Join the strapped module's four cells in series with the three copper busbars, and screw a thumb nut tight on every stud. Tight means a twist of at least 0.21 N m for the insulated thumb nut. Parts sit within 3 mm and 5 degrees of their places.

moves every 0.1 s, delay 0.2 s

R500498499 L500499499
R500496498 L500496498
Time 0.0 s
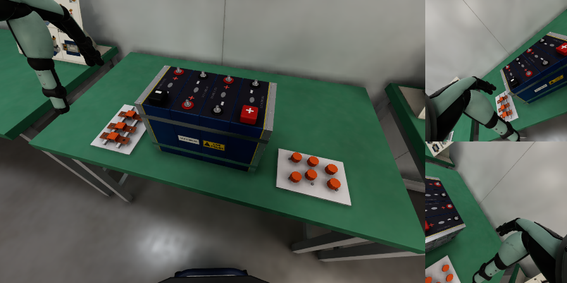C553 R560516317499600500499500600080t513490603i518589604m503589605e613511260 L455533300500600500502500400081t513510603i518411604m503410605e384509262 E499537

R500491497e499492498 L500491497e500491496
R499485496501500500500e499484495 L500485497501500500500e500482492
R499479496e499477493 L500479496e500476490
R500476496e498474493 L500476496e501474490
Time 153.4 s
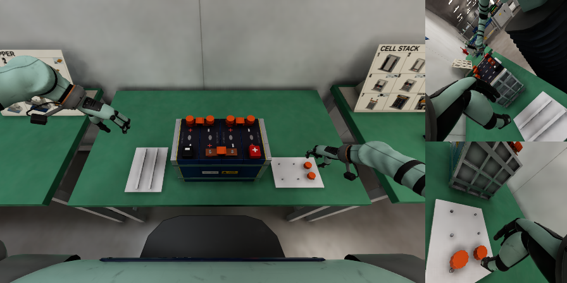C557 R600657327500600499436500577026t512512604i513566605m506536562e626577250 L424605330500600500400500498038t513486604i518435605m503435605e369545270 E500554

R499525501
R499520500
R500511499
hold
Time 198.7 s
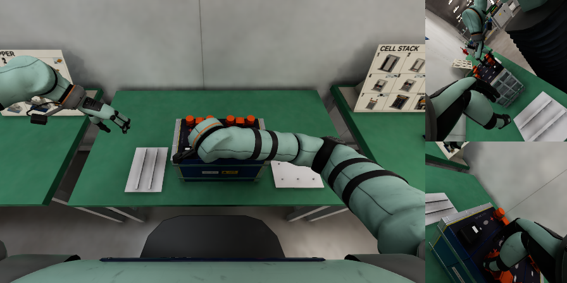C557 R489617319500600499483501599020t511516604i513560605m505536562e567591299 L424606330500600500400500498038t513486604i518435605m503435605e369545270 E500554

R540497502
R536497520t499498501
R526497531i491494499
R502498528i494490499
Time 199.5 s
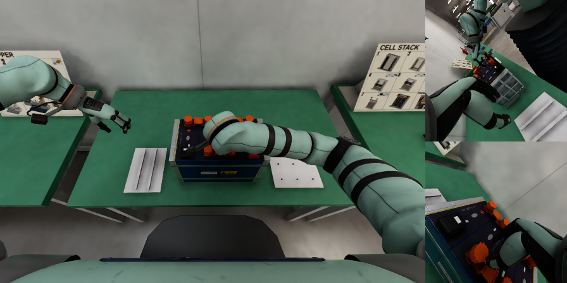C557 R494616324499600499483501599020t503515604i512560605m505536562e571590298 L424605330500600500400500498038t513486604i518435605m503435605e367545269 E500554

R501499471t525504504
R529501485t513503500
R541500504500496500500t504500500
R539499525500489499500t500499500i499497499
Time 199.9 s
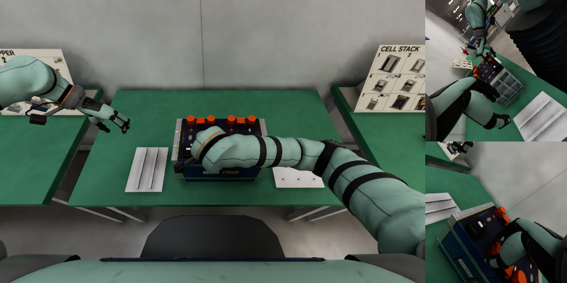C557 R491616315500600500483500598017t510518604i512560605m505536562e568593298 L424606330501600500400501498038t513486604i518435605m503435605e370545269 E500554

R526499533500486499500t498499500i493492499
R495498523500483501500i497493499
R474498505501482500500i498498500
R472499485501482500500i499500500
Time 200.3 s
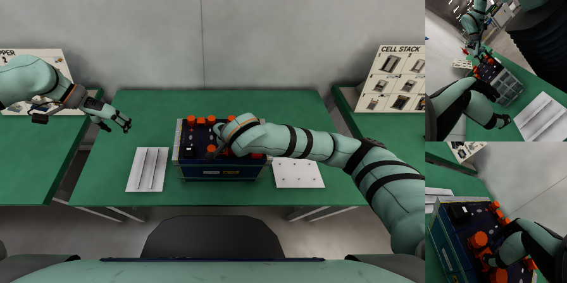C557 R502616323500600499465501594017t513518604i514561605m505536562e583588296 L425605330500600500400500498038t513486604i518435605m503435605e369545270 E500554

R485499480500482500500i500501500
R500499488500482500500
R508499497500486501500t507504500
Rt504503500
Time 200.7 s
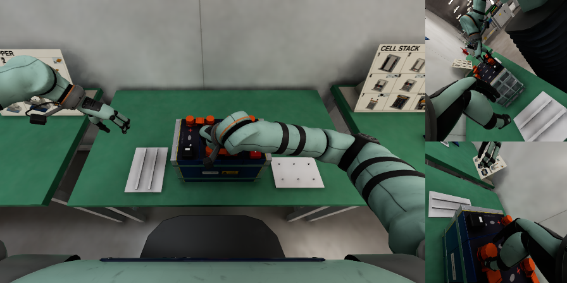C557 R495616319501600500441501580020t509515604i512560605m505536562e581587298 L424605330500600500400500498038t513486604i518435605m503435605e369545269 E500554

R504499500t501501500
R501499500500500500500t499500500
hold
Rt499504500i500496500
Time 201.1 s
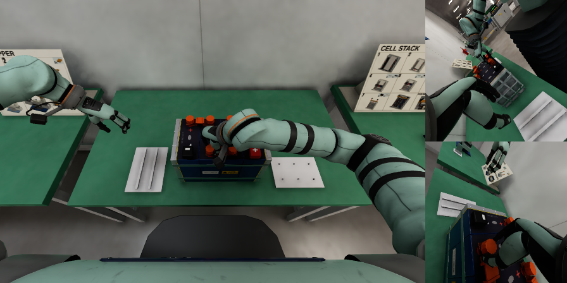C557 R497616319500600499434500575017t514519604i513561605m505536562e585586297 L424605330500600500400500498038t513486604i518435605m503435605e369545269 E500554

R499500498
R499501498t500504500i500495500
R500501498t500499500i500495500
R501501499500501500500t501505499i501495499
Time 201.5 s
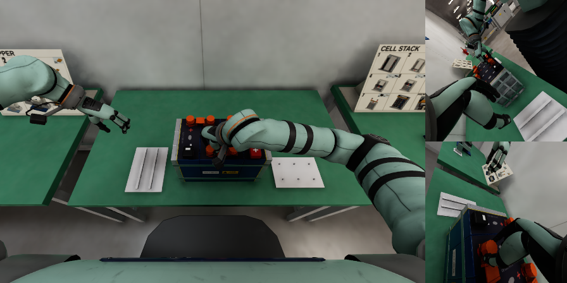C557 R496617319500600500434500575015t512520605i513558605m505536562e585586297 L424605330500600500400500498038t513486604i518435605m503435605e369545269 E500554

R501501500500502500500t502518495i502483495m500500498
R501500499500503500500t504530489i505473488m500500497
R501499499500505500500t504533486i505471486
R501499499500508500500t505534486i506470486m500500497
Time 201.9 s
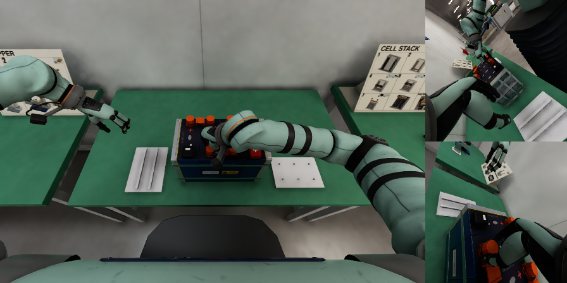C557 R496617319500600499435500576012t512520604i512555605m505536561e585587297 L424605330500600500400500498038t513486604i518435605m503435605e369545269 E500554

R501499499500512500500
R500499498500516500500m500500497
R500500498500519500500t508533486
R501499499501520500500
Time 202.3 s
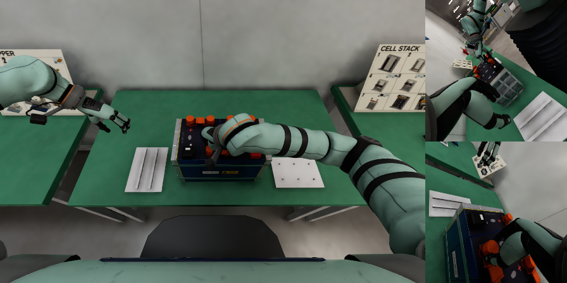C557 R496617319500600499447501585011t509522604i513555605m505536558e582588297 L424605330500600500400500498038t513486604i518435605m503435605e369545270 E500554

R501499499501519500500t512533486m500500498
R501499499500515500500
R500499498500509500500t515533486i505471486m500500498
R500499498500506500500
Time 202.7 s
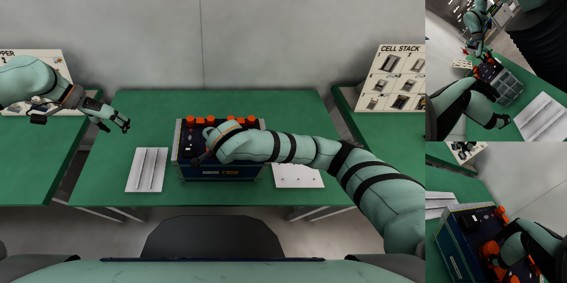C557 R495617319499600500472500596010t504522603i514554605m505536555e576591296 L424605330500600500400500498038t513486604i518435605m503435605e369545269 E500554

R501499498500505500500
R501499498500505499500t518533486m500501499
R500500498500506499500
R500499498500506500500t519533485m500501499
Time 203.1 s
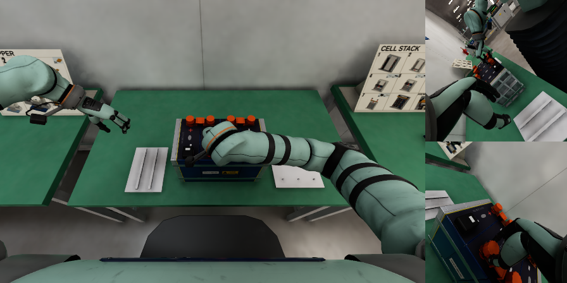C557 R495617319499600500481500598010t503523603i514554605m505536554e573593296 L424605330500600500400500498038t513486604i518435605m503435605e369545269 E500554

R501498499500499500500
hold
Rt521533485
hold
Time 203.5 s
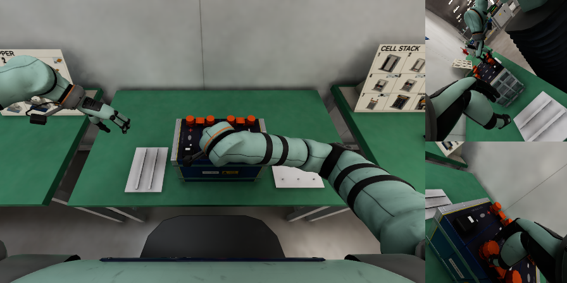C557 R495617319500600500483500599010t504523603i514554605m505538553e571594296 L424605330500600500400500498038t513486604i518435605m503435605e369545269 E500554

hold
Rt516528489i503477490
R500498498t508511498i501491497
Rt500499500i499500500
R500495498i499501500
R502485498500498500500t500498500i499501500
R506474499500495500500t501498500i500501500
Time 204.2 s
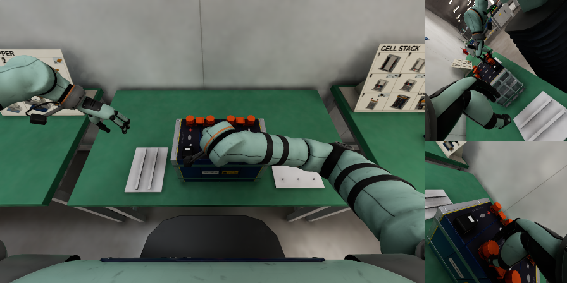C557 R495617319500600500483500599013t503521603i514556605m505538553e572594296 L424605330500600500400500498038t513486604i518435605m503435605e369545269 E500554

R518470501500490500500t502495500i500504500m500500501
R530473503500485500500t505491500i500510500m500499505
R540483504500483500500t506493501i499508500m500498506
R545493504499483500500t506496501m500499506
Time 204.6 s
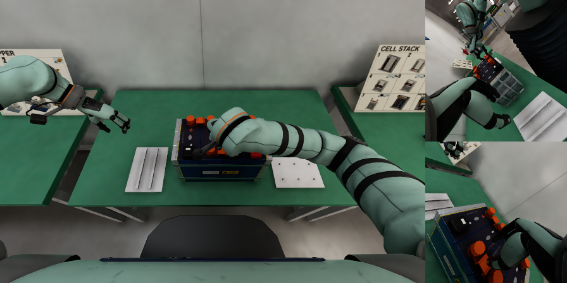C557 R501607319500600500471500596018t505518604i514559605m505537553e576589298 L424605330500600500400500498038t513486604i518435605m503435605e369545269 E500554

R546497504499483500500m500500505
R547498504500483500500t503500500e547496465
R547499503500485500500
R547501502500489500500m500500501
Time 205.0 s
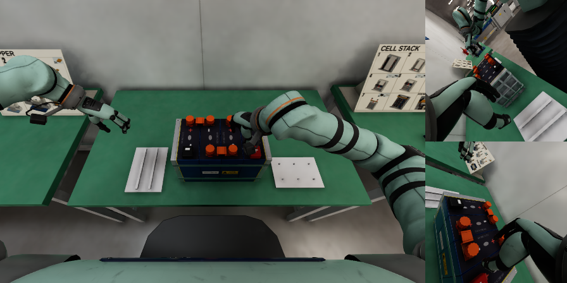C557 R520604322500600499448500585026t511512604i513566605m505536561e598585289 L424605330500600500400500498038t513486604i518435605m503435605e369545269 E500554

R549500504500494499500
R550498507e529486466
R550498507e524487466
R550499505500500500500e521486466
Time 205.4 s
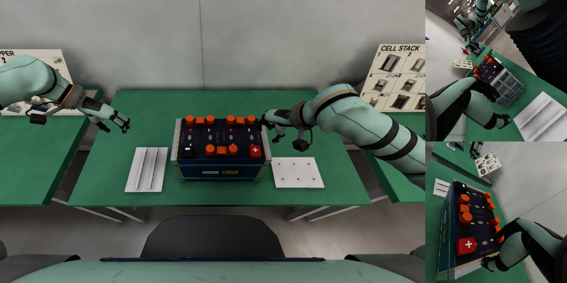C557 R541604324500600499436500577026t512512604i513566605m505536562e615581273 L424605330500600500400500498038t513486604i518435605m503435605e369545269 E500554

R551501504e518487467
R552503504e514488470
R550502505e510490475
R547501507e506492483
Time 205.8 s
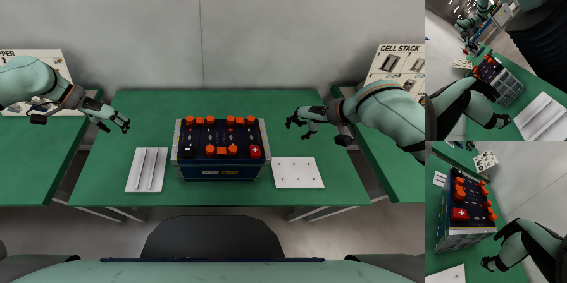C557 R563604326499600499436500577026t512512604i513566605m505536562e625575257 L424605330500600500400500498038t513486604i518435605m503435605e369545270 E500554

R540500506e504494488
R532498504e503496492
R518498502
hold
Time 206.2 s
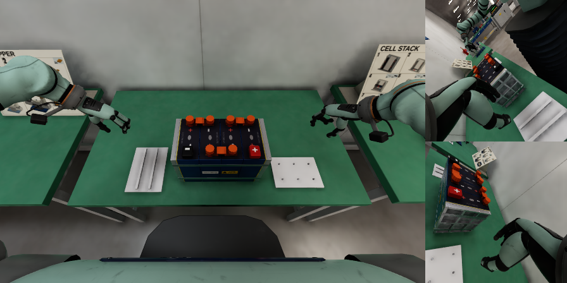C557 R582605329499600499436500577026t512512604i513566605m505536562e628571248 L424605330500600500400500498038t513486604i518435605m503435605e368545270 E500554

hold
hold
hold
hold
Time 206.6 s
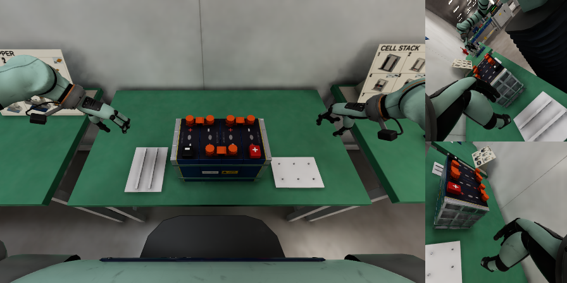C557 R585605329500600499436500577026t512512604i513566605m505536562e629570247 L424605330500600500400500498038t513486604i518435605m503435605e369545270 E500554

hold
R499499499
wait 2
R500498499
hold
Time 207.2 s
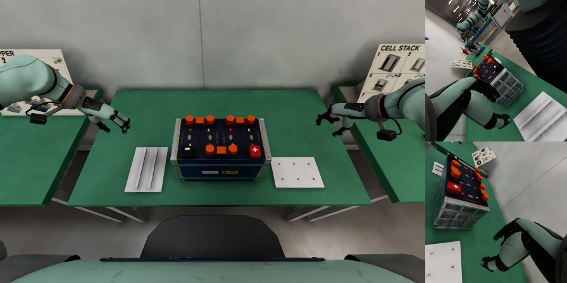C557 R585605329500600499436500577026t512512604i513566605m505536562e629570247 L424605330500600500400500498038t513486604i518435605m503435605e369545270 E500554

hold
hold
hold
hold
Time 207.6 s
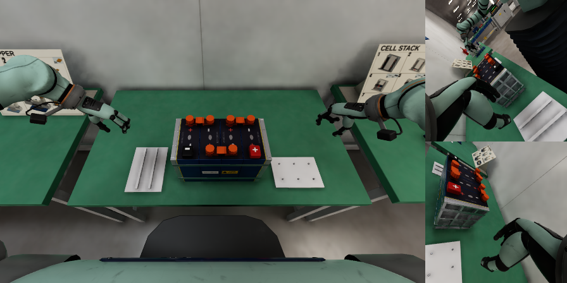C557 R585605330500600499436500577026t512512604i513566605m505536562e629570247 L424605330500600500400500498038t513486604i518435605m503435605e369545270 E500554

hold
hold
hold
hold
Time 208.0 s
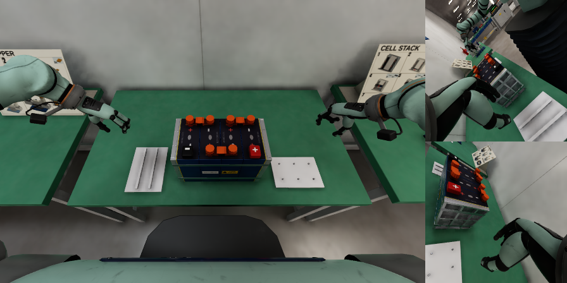C557 R585605330500600499436500577026t512512604i513566605m505536562e629570247 L424605330500600500400500498038t513486604i518435605m503435605e369545270 E500554

done
